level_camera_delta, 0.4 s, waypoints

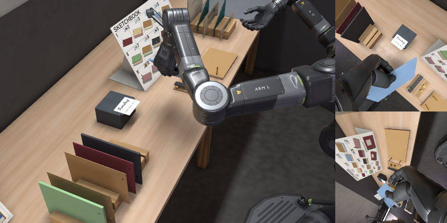R 323 759 1468, -88 -20 -43, -23 97 3, 23, tips 14 28 125, 21 66 125, 4 66 126, -13 67 121, -28 69 109. L 6 760 1111, 29 76 58, 59 -62 52, 0, tips 17 -39 123, 19 -56 125, 4 -53 125, -13 -51 121, -28 -52 109. Base. Camera 1016, 0 66 75, 100 0 0

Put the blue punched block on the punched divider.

R500500500500500500501t500500500i500500500m500500500r500499500l500500500 L558486578518515472499t500473487i500517492m501508495r501503499 B500500500
